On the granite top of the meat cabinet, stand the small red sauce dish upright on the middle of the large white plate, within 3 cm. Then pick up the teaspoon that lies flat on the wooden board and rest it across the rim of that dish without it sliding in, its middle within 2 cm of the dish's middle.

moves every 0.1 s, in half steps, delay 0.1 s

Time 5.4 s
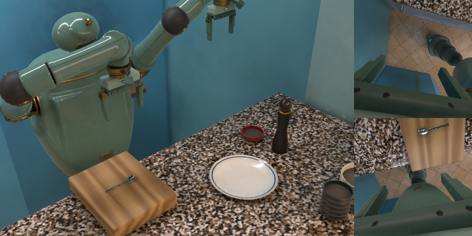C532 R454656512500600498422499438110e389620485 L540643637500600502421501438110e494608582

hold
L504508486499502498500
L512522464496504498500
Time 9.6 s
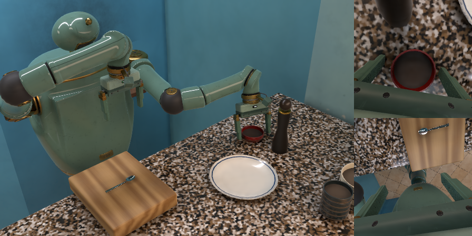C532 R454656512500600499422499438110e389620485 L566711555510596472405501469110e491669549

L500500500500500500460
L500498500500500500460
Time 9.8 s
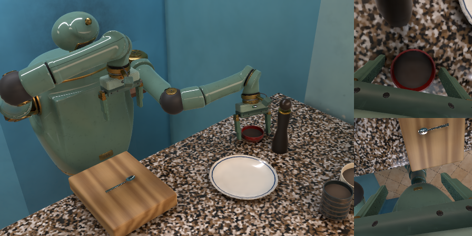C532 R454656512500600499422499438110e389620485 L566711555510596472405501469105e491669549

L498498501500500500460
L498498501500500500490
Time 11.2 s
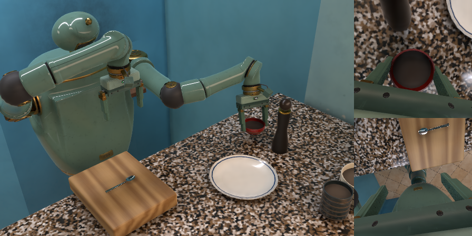C532 R454656512500600499422499438110e389620485 L566702555510596472405501469079e492663549

L457498442500512500500
L449498426500514500500
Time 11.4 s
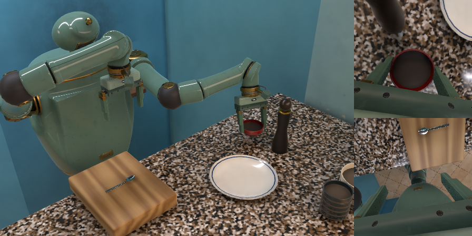C532 R455656512500600498422499438110e389620485 L563702551509596472404501471079e489663548

L449498420500516500500e455532480
L454498416500516500500e472570492
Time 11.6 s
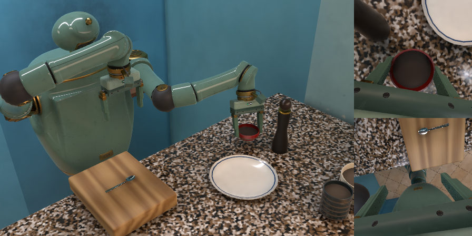C532 R454656512500600499422499438110e389620485 L558702543508596472403501476079e483664545

L464500413498516501500e488570502
L476500408498516501500
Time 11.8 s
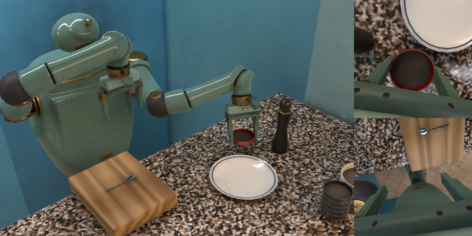C532 R454656512500600499422499438110e389620485 L552702534506596472402501482079e479671544

L493500407497516500500
L503502407497516500500
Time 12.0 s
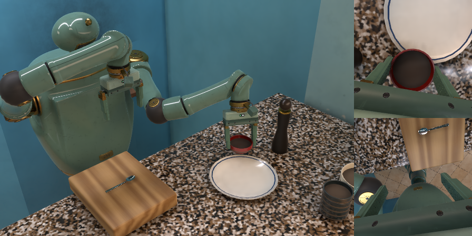C532 R454656512500600498422499438110e389620485 L549702524504596472401501488079e479675544

L507508408497516500500
L507514411497516500500
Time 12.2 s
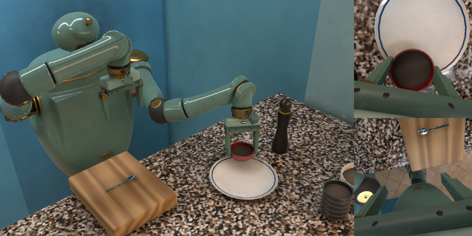C532 R454656512500600498422499438110e389620485 L549702513502596472400501495079e482676546

L500518425497510500500
L494518443496504498500
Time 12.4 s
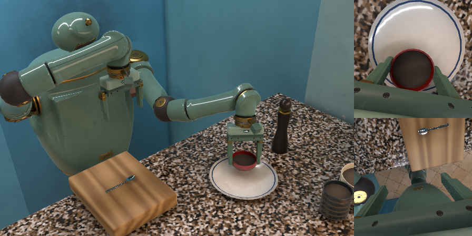C532 R454656512500600498422499438110e389620485 L550704503500596472400500501079e487675548

L492514462
L493508480
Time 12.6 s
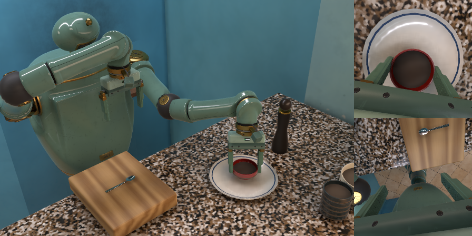C532 R455656512500600498422499438110e389620485 L549707496500596471400500503079e488673548

L498502491
hold
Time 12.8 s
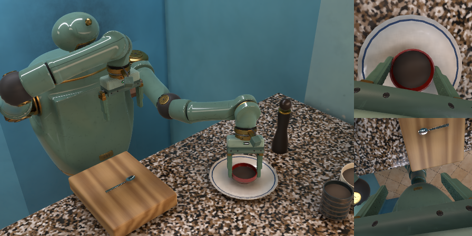C532 R454656512500600499422499438110e389620485 L548708494500596471400501503079e488673548

hold
hold
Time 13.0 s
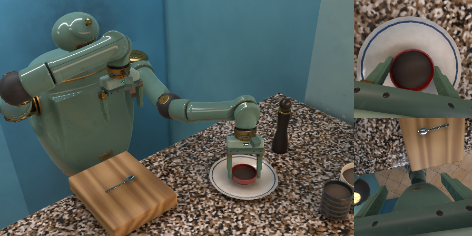C532 R454656512500600499422499438110e389620485 L548708493500595470400501503079e489673548

hold
L498502501
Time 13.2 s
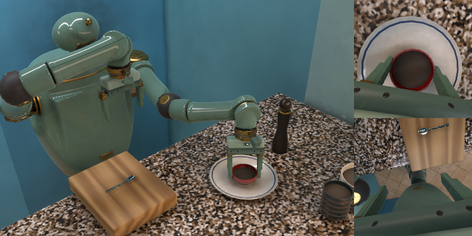C532 R454656512500600499422499438110e389620485 L548708493500595470400501503079e489673548

L498506501
L498508501
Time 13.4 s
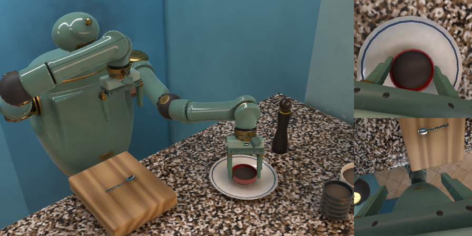C532 R454656512500600499422499438110e389620485 L548708493500595470400501503079e489673548

L498508501
L498508501
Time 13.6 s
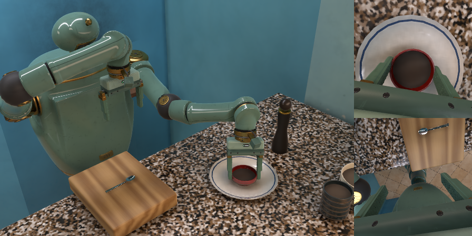C532 R454656512500600499422499438110e389620485 L548709493500595470400501503079e488674548

L498508501
L498498501
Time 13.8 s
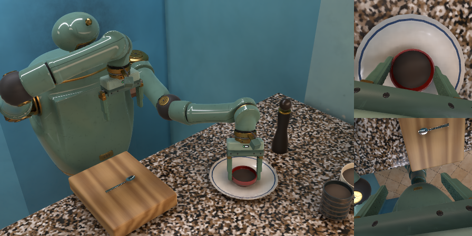C532 R454656512500600499422499438110e389620485 L548710493500595470400501503079e488674548

hold
hold
hold
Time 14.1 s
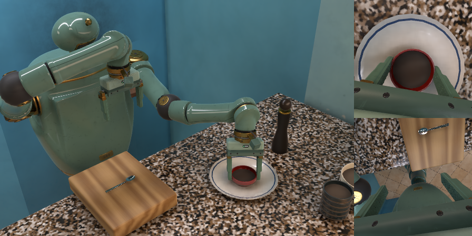C532 R454656512500600499422499438110e389620485 L548710494500595470400501503079e488674548

hold
hold
L498500501500500500520
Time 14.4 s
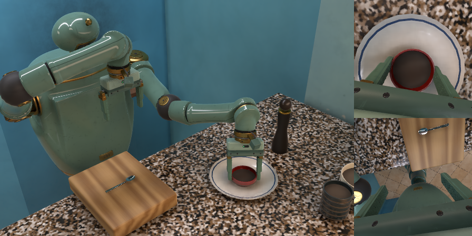C532 R454656512500600499422499438110e389620485 L548710493500595470400501503079e488674548

hold
hold
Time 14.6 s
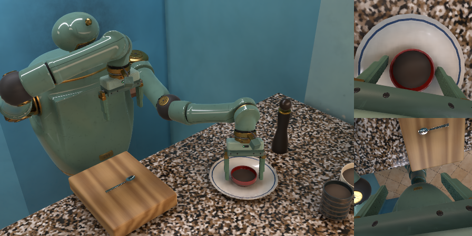C532 R454656512500600499422499438110e389620485 L548710494500595470400501503099e488674548

hold
L500496503
R484500493500504500500 L499484506
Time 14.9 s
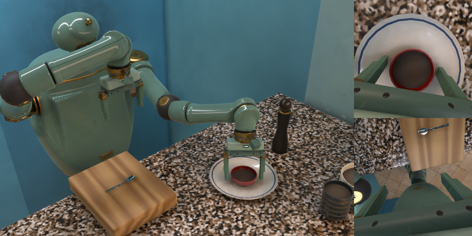C532 R454656512500600499422499438110e389620485 L548710494500595470400501503099e488674548

R465500483500508500500 L499468511
R440498469500512500500 L490442513500502500500
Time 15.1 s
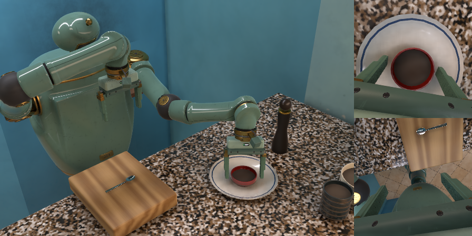C532 R452656511500600498421499439110e388620484 L549708494500595470400501503099e488674548

R421498459500518500500 L478420511500504500500
R412500454500520500500 L451432491500512500500
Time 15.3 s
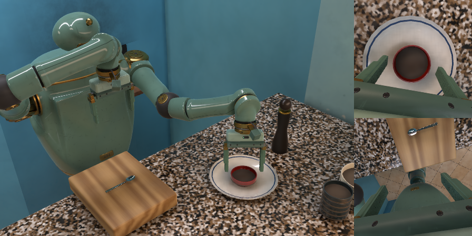C532 R445656507500600498417499444110e382620481 L547701496500595470400501504099e487672548

R412500454500520500500 L423462467502522499500
R412500454500522503500 L408484455503528500500e453502482
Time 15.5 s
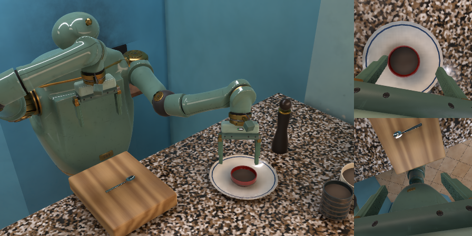C532 R435656502501600498413500450110e372622477 L541694494498595470400501509099e485669546

R413500452500522503500 L406490456501528502490e467522488
R415500454500520500500 L406492462500528500500e478538495
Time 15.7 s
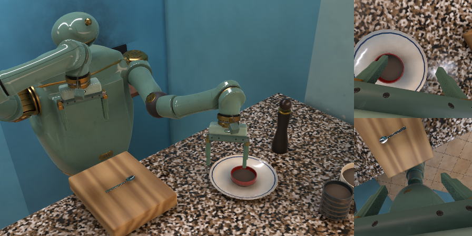C532 R425657497500600498409500458110e362623475 L530693489495596471402501520095e479669544

R415500454500520503500 L402492464498528501491e486540499
R415498454500520503500 L402492467500528503500e490530501
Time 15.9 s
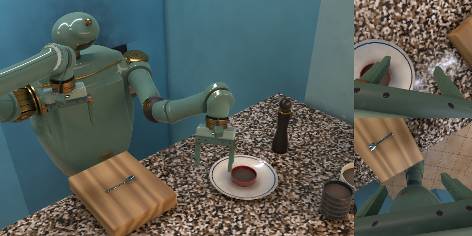C532 R416657491501600499406500465110e351625474 L520692485493596472405502530080e476673543

R416498455498520501500 L434498477500520503500
R443498469498514501500
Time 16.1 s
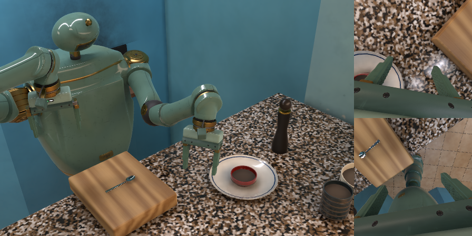C532 R406657486500600499404500472110e342628474 L510691481490596473408501539080e475677543

L497500500
hold
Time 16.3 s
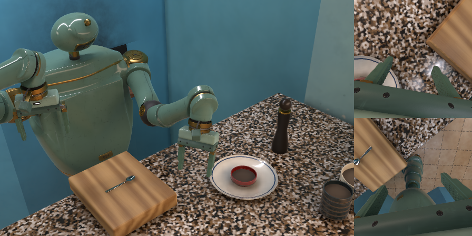C532 R401657483500600498403500476110e335629476 L508691480489596473409501541080e474677543

hold
hold
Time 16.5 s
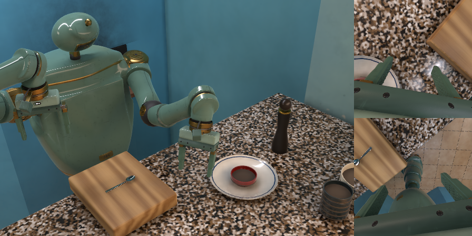C532 R402657484499600498403499476110e334629476 L509691481489595472409501541080e474677543

R494500499
L494498499
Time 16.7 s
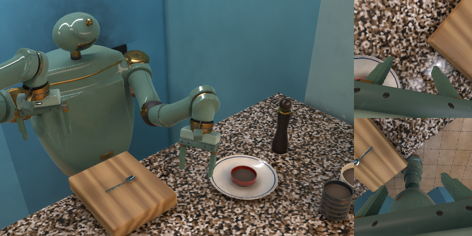C532 R402657484499600498403499476110e335629476 L509691481488595472409501541080e474677543

Le505502503
L500500500
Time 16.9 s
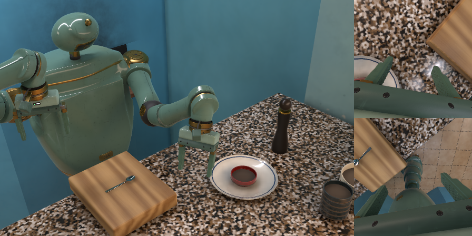C532 R401657483499600498403499476110e334629476 L508691480489595472409501541080e474677543

L501500502500500500500
hold
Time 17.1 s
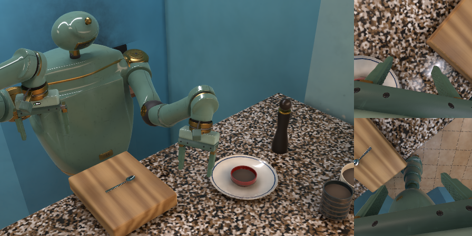C532 R401657484499600498403499476110e334629475 L509691480489595473409501541080e475677543

hold
L474500485494502502490e497512500
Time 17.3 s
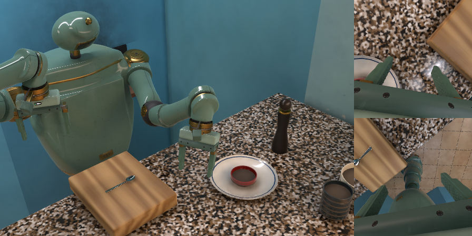C532 R401657484499600498403499476110e334629475 L509691480489596473409501541080e475677543

L452502467488506505481e493522501
L431504458487510506500e491526502
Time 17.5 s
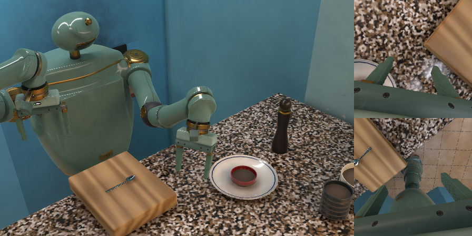C532 R401657484499600498403499476110e334629475 L505692478487595470409501542064e474678543

L413504455487514506490e488524502
L401504463489518506500e487524503
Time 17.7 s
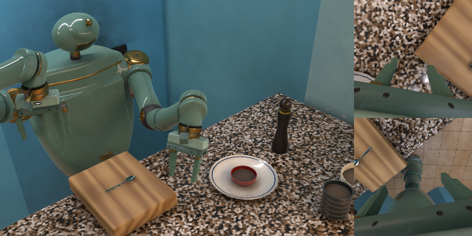C532 R401657484499600498403499476110e334629476 L499692474485593467410501544061e474681543

L394502476494522505491e487522503
L391502491497526503500e487522503
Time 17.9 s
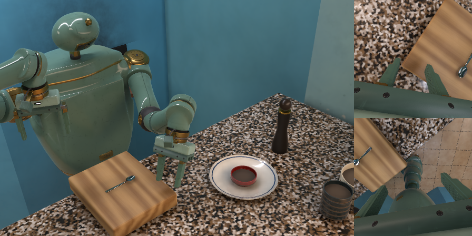C532 R401657484499600498403499476110e334629476 L486693469480591465415501552042e472683544

L393500506498528501500e488522505
L396496522500532500500e499520506
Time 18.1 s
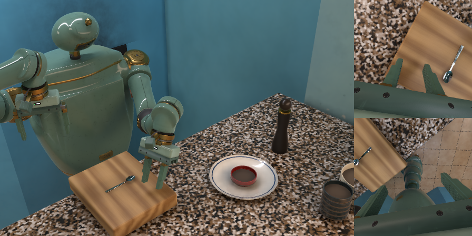C532 R401657484499600498403499476110e334629476 L474693469476591466420502560042e471686544

L399496532503532500500
L416504533503528500500
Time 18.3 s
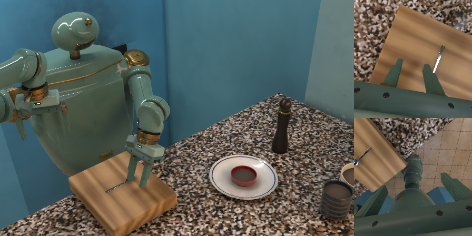C532 R401657484499600498403499476110e334629476 L463692472473591469428502569042e470688545

L435510528503524500500
L463518518503516500500
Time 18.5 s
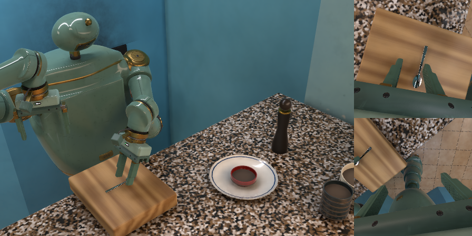C532 R401657484499600498403499476110e334629476 L454693475471592473435502576042e469690545

L488522507
L498514501
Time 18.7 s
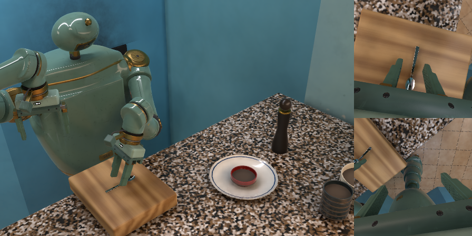C532 R401657484499600498403499476110e334629476 L451696476470592475439501579042e469692546

hold
L500498503
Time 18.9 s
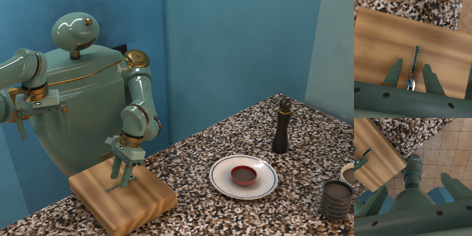C532 R401657484499600498403499476110e334629476 L451697476470592475439501579042e468693546

hold
hold
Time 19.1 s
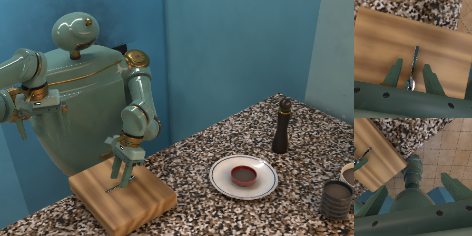C532 R401657484499600498403499476110e334629476 L451697477470592475439501579042e468693546

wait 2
L503500500
L504500502
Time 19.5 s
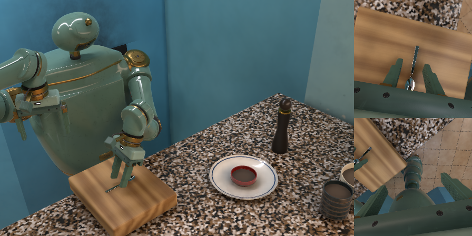C532 R401657484499600498403499476110e334629476 L451697477469592475439501579042e468693546

hold
hold
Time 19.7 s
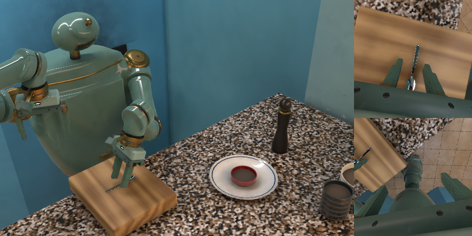C532 R401657484499600498403499476110e334629476 L451697477469592475439501579042e469693546

L500500500
hold
L498500501500500500494
